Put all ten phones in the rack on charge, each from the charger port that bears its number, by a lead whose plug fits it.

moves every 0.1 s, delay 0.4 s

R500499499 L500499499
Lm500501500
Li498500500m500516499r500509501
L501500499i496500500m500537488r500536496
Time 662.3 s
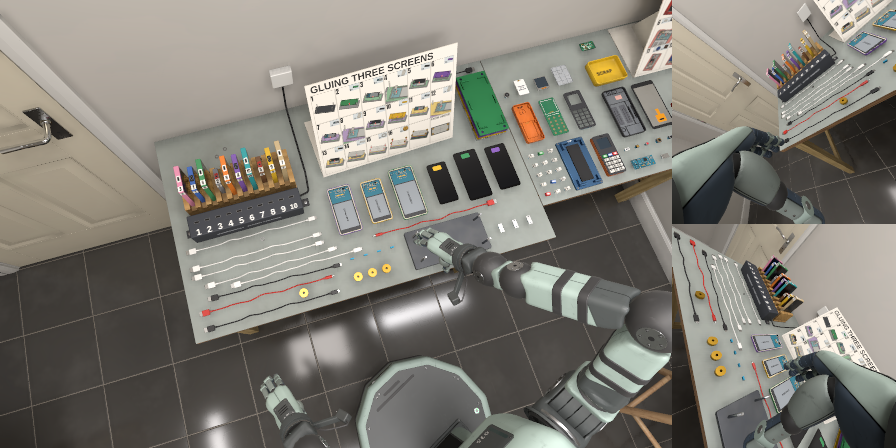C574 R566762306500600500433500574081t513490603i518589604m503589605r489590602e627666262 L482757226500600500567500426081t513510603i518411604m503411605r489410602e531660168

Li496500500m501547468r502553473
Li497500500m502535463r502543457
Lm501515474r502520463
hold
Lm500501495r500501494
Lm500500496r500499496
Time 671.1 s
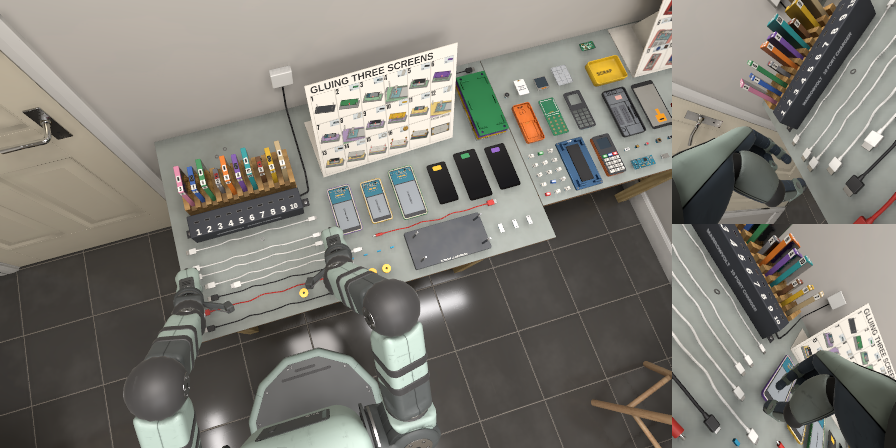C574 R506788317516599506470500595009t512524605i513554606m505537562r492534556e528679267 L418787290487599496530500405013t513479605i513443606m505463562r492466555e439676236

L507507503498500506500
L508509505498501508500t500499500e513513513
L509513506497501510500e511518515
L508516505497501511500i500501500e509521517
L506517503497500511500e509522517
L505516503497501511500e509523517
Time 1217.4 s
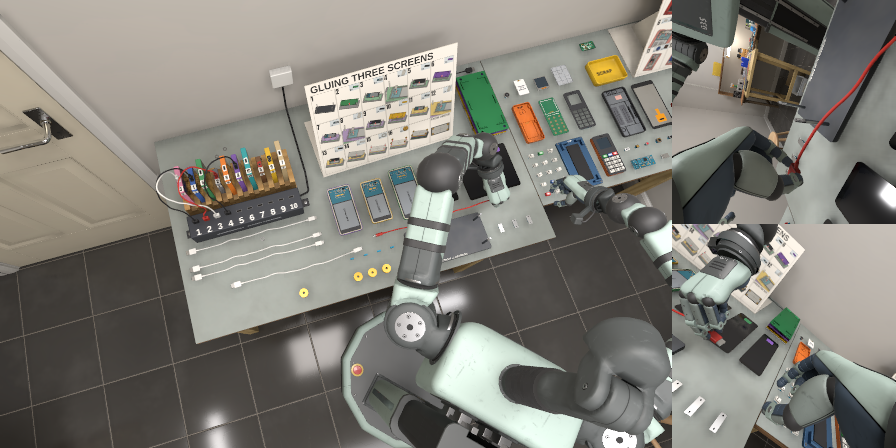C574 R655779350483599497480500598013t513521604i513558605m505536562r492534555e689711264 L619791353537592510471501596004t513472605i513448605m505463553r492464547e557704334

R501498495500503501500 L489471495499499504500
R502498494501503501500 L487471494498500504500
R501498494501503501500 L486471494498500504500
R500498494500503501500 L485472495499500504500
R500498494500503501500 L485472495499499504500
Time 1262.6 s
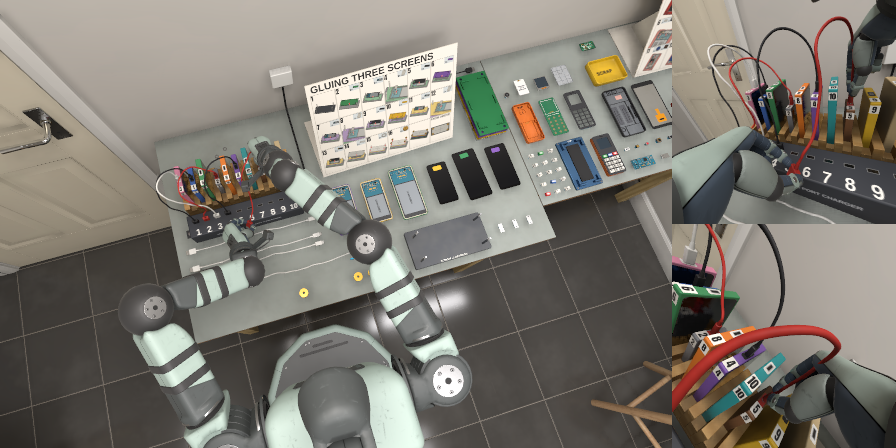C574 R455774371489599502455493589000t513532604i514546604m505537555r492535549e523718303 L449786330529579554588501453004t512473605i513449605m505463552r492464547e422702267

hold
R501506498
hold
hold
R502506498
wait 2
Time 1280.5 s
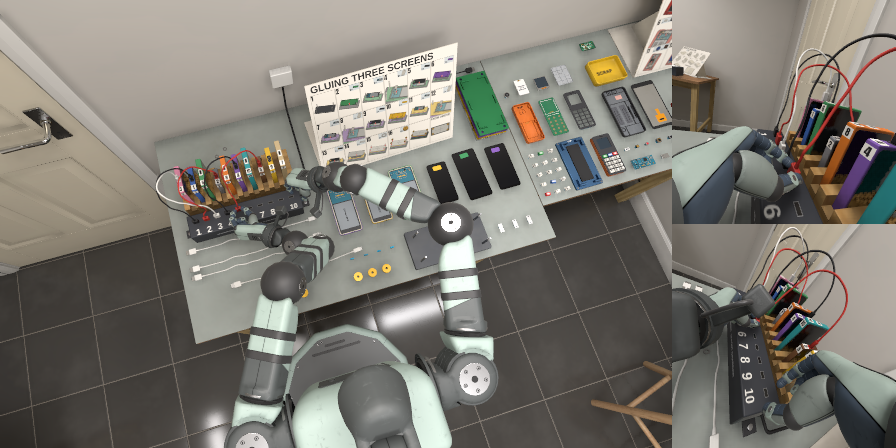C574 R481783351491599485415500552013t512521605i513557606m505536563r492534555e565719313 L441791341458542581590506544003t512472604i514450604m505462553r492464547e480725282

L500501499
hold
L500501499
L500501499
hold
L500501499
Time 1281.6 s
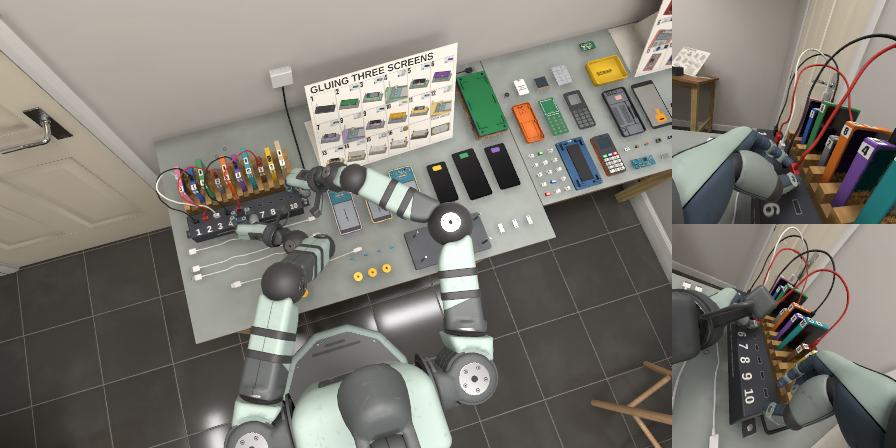C574 R481783351491599485415500552013t512521605i513557606m505536563r492534555e565719313 L442791342458542581590506544003t510471604i514450604m505462553r492464547e480725282

hold
L499500498t508467483i506530483
Lt507473488i505524488m500500499
L498500498t506477491i504520491
L498500498t505480493i503518493
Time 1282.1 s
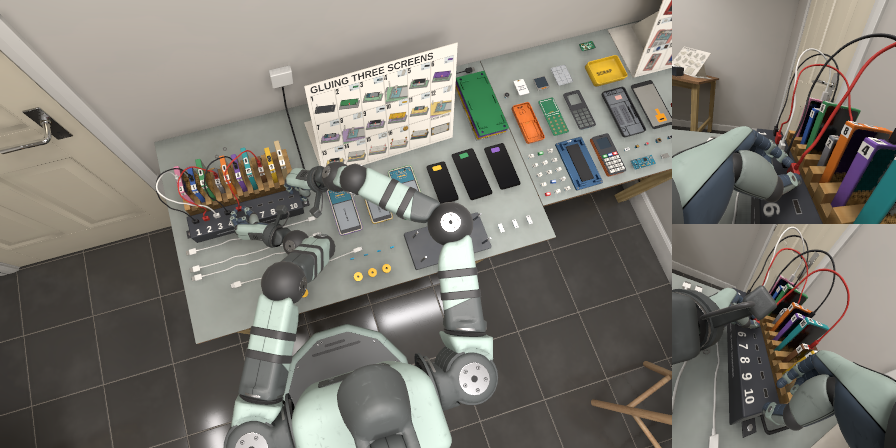C574 R481783351491599485415500552013t512521605i513557606m505536563r492534555e565718313 L442791341458542581590506544003t511471604i514450604m505462553r492464547e480725282

L498500498t504482493i503515494
L498500499t502484494i502514495
L498500499t501486495i502513495
L497500498
L497500498t500487496i502512496
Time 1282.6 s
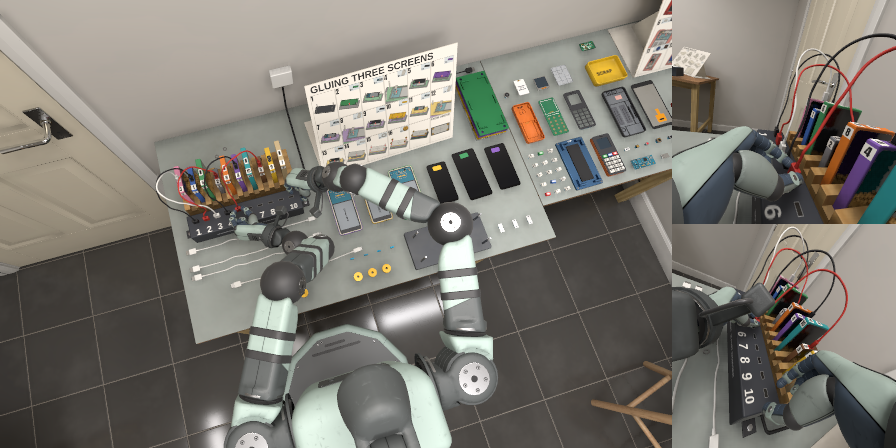C574 R481783351491599485415500552013t512521605i513557606m505536563r492534555e565718313 L441791341458542581590506544004t514472605i513449605m505462552r492464547e480724282

L497499498t500488496
L498498498t499488496i502511496
L498496498
L499495499t499492498i501508498
L500494499t499496499i500505499m500501501
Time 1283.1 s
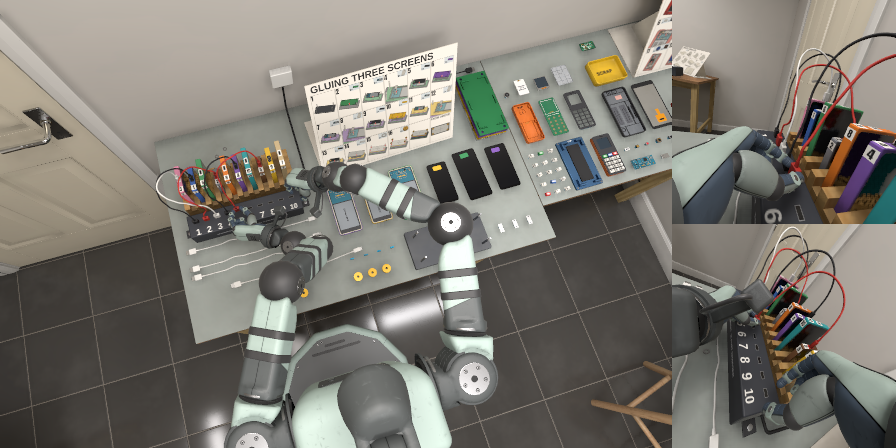C574 R481783351491599485415500552013t512521605i513557606m505536563r492534555e565718313 L440791341458542581590506543004t514472604i513449605m505462552r492464547e479724282

Lm500501502r500500501
Lt500495499m500501503r500500502
Li501506498r500501502
hold
hold
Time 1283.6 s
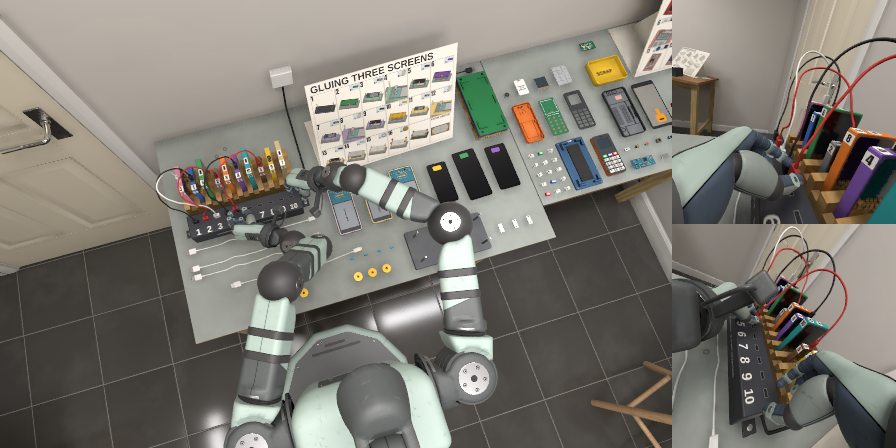C574 R481783351491599485415500552013t512521605i513557606m505536563r492534555e565718313 L440789341458542581590506544005t512473605i513448605m505462553r492464547e479722282

hold
hold
L499499498
hold
hold
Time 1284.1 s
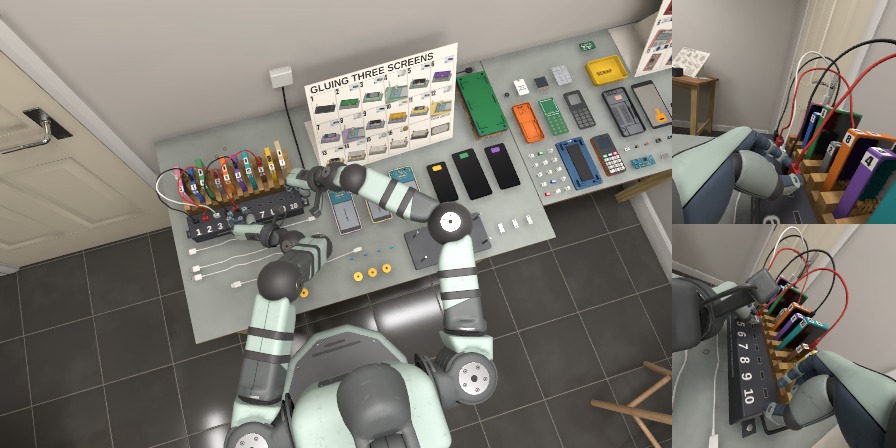C574 R481783351491599485415500552013t512521605i513557606m505536563r492534555e565718313 L440789341458542581590506544005t512473605i513449605m505463555r492465549e479722282

hold
L499499499500501499500
L499500499499502498500
L499500499499504498500
L500500499499505497500
L500500498499506496500
L499500498499506495500
L499501499499506495500
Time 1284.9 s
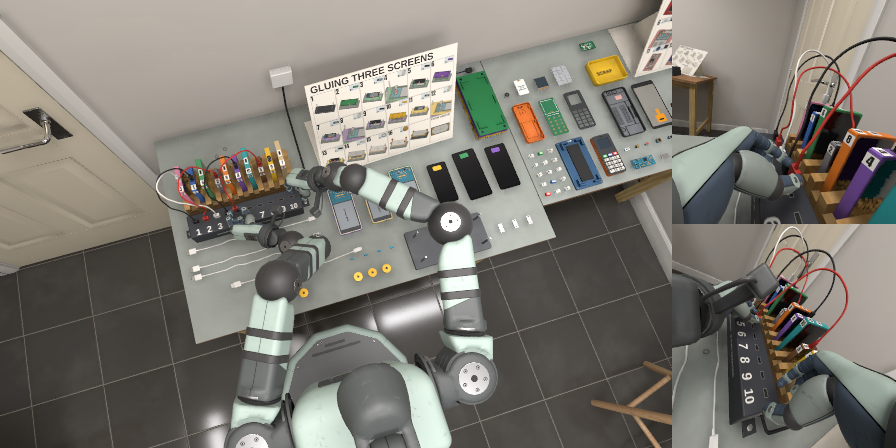C574 R481783351491599485415500552013t512521605i513557606m505536563r492534555e565718313 L440789341461543581591504542005t512473605i513449605m505463555r492465549e478721282

L499500499500506496500
L500500499500505497500
L500499499500503498500
hold
hold
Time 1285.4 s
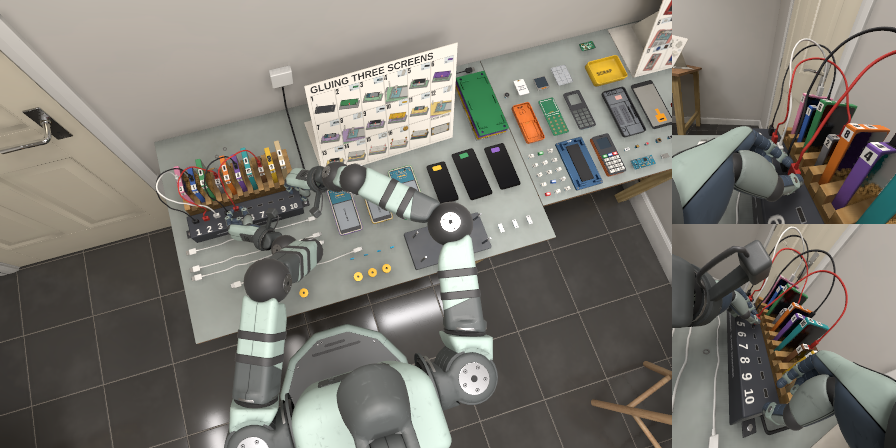C574 R481783351491599485415500552013t512521605i513557606m505536563r492534555e565718313 L440790341474547584595498531005t512473605i513449605m505463555r492465549e473714281

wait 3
L500500499
L500501499
hold
L500501499
L500501498
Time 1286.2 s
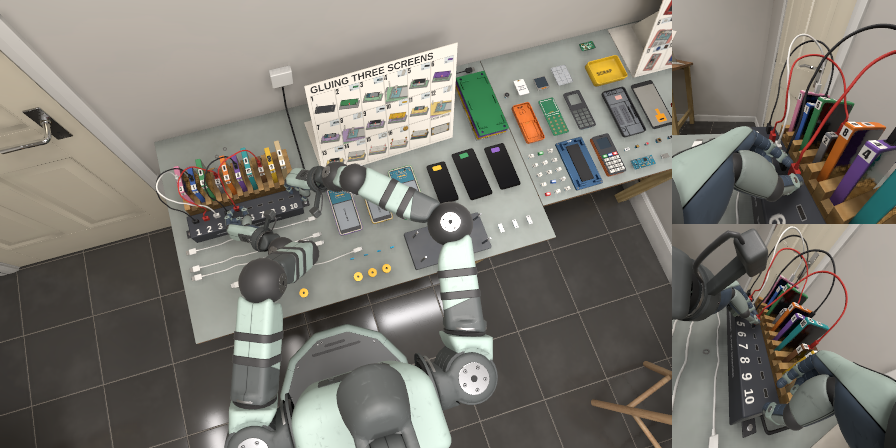C574 R481783351491599485415500552013t512521605i513557606m505536563r492534555e565718313 L440790341477548585596496528005t512473605i513449605m505463555r492465549e471713281

L500502498t499494499i501505499m500500501r500500501
hold
L500499499t499493498i501506498
Lt499492497r500500499
Lm500500499
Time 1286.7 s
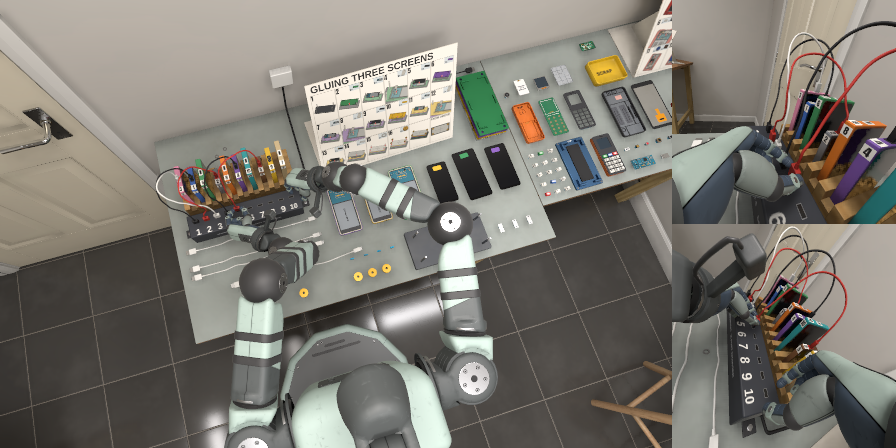C574 R481783351491599485415500552013t512521605i513557606m505536563r492534555e565718313 L440790341477548585596496528005t512473605i513449605m505463555r492465549e472713281

L499500499t500493498r500499499
hold
hold
Lt500494499i500505499
L500499499
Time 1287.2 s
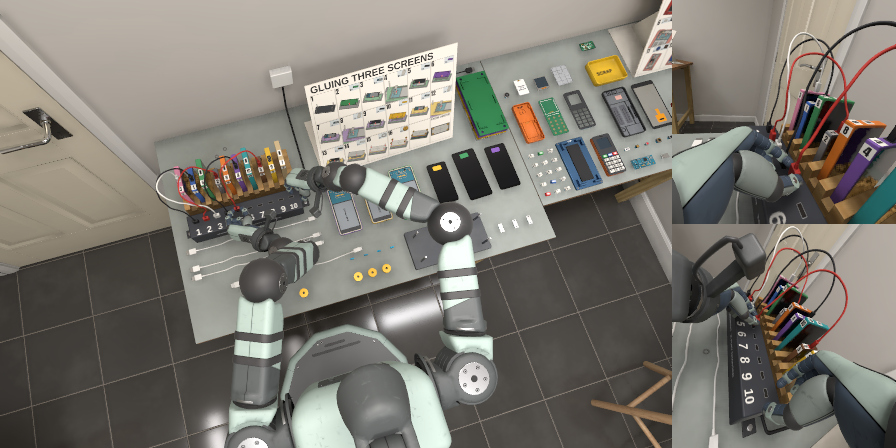C574 R481783351491599485415500552013t512521605i513557606m505536563r492534555e565719313 L440790341477548585596496528004t512473604i514449605m506463555r492465549e472713281

Lm500500501r500501501
L500499499
L501499499
hold
L500500499
L500501499
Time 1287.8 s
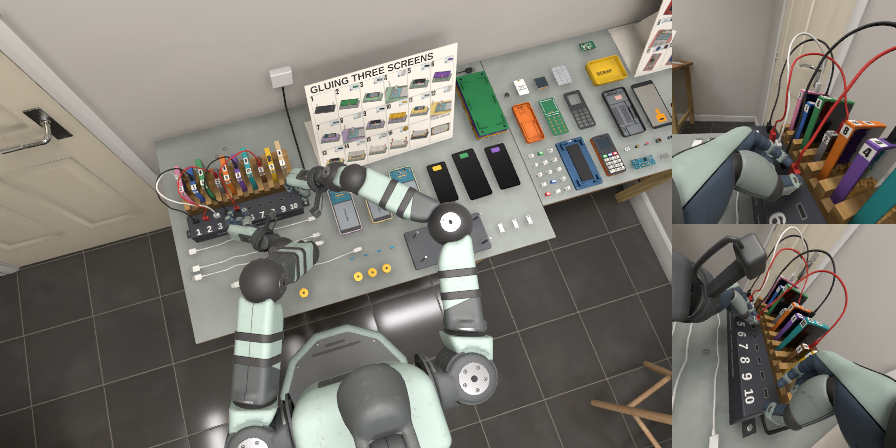C574 R481783351491599485415500552013t512521605i513557606m505536563r492534555e565718313 L440790341477548585596496528004t512473605i513449605m506463555r492465549e472713281

L500502499
L500502499i501506498
Lt500493498i501507498
L500499499t500492497i501508497m500499499r500499499
hold
